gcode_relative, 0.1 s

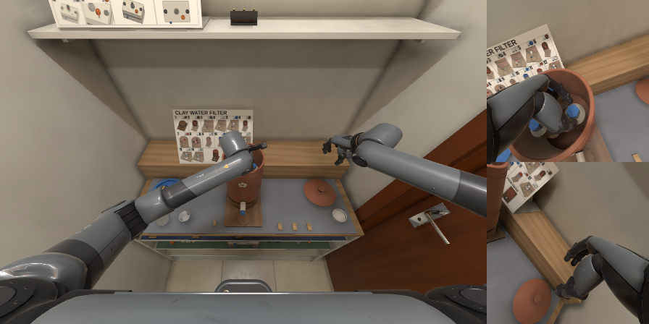R 585 -374 367, 5 -10 -99, 96 27 2, 52, tips 17 12 124, 27 81 125, 6 81 124, -13 41 66. L 568 -33 332, -13 -30 -94, -98 -10 16, 18, tips 16 -22 124, 26 -69 125, 6 -44 74, -13 -41 66. Base. Head 0 50. Camera 127 1 875, 64 0 -77, 0 -100 0

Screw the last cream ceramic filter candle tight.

T1 G91 G1 X0.0 Y0.0 Z0.0 A0.0 B0.0 C0.0 S52.4
T2 G91 G1 X0.0 Y0.0 Z0.0 A0.2 B0.0 C3.8 S16.3
